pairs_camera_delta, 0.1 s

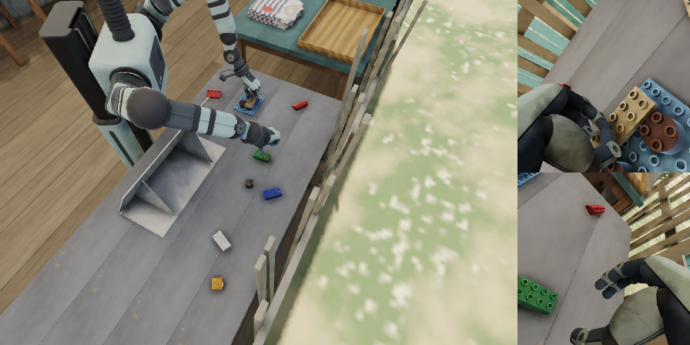R 31 -92 1009, -1 52 86, 67 -63 39, 46, tips 13 10 104, 20 69 105, 5 69 105, -8 34 55. L -30 -331 1262, -1 52 85, -88 -41 24, 0, tips 15 -36 90, 16 -44 91, 6 -36 59, -8 -34 52. Base. Camera 945, 1 -52 -86

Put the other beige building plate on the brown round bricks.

R: position x=+0 y=+0 z=+0 grip=+1 thumb thumb_x=+0 thumb_y=+0 thumb_z=+0 index index_x=+0 index_y=+0 index_z=+0 middle middle_x=+0 middle_y=+0 middle_z=+0 ring ring_x=+0 ring_y=+0 ring_z=+0 | L: position x=+0 y=-4 z=-5 grip=+1 thumb thumb_x=+0 thumb_y=+10 thumb_z=+0 index index_x=-1 index_y=-9 index_z=+0 middle middle_x=+0 middle_y=+0 middle_z=+2 ring ring_x=+0 ring_y=+0 ring_z=+3 | base forward=+0 left=+0 turn_left=+0.0
